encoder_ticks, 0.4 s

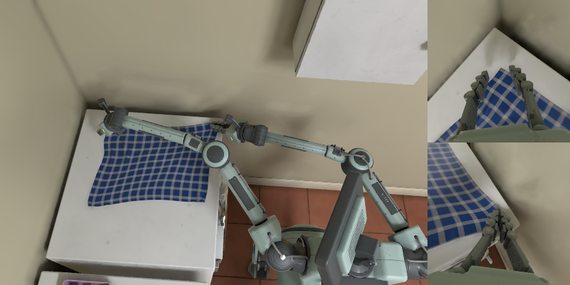R joints 92 -23 -90 57 -118 44 38, 587 429 871, 47 64 -60, 81 -59 0, 4. L joints 110 33 98 44 81 60 152, 531 849 900, 34 43 -84, 78 -62 1, 49. Torso joints 249. Camera -124 434 2070, 47 0 -88, 6 -100 3
3091,1786,1022,2692,709,2551,2483,4,3295,2418,3160,2554,2966,2726,3775,49,249

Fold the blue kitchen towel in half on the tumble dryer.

3085,1794,1022,2683,721,2549,2461,27,3346,2449,3222,2582,3029,2706,3511,28,249
